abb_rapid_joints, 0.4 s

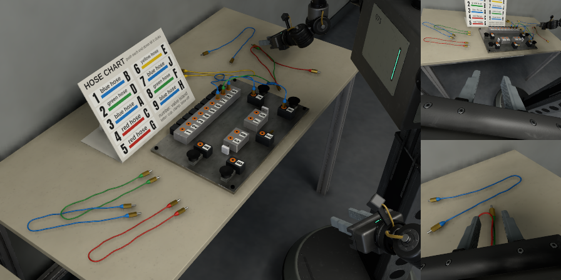R joints 26 83 -120 98 60 -58 -68, 231 -745 59, 47 -73 -50, -84 -54 0, 40. L joints 128 101 -123 111 -58 44 -133, 385 436 329, 30 -81 -50, -94 -34 0, 40. Torso joints 872. Base. Camera 825 1119 1232, -14 -73 -67, -98 18 1
T_ROB_R: MoveAbsJ [26.3,83.4,-120.5,98.4,59.8,-57.8,-67.6], vmax, fine, tool0;
T_ROB_R: g_MoveTo 39.6;
T_ROB_L: MoveAbsJ [128.3,100.9,-122.5,111.0,-57.5,43.8,-132.7], vmax, fine, tool0;
T_ROB_L: g_MoveTo 40.5;
Set_torso [871.9];
Set_base [0.0,0.0,0.0];

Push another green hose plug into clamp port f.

T_ROB_R: MoveAbsJ [29.8,85.8,-117.0,100.1,45.6,-57.4,-60.2], vmax, fine, tool0;
T_ROB_R: g_MoveTo 17.6;
T_ROB_L: MoveAbsJ [128.3,100.9,-122.6,110.9,-57.4,43.8,-132.7], vmax, fine, tool0;
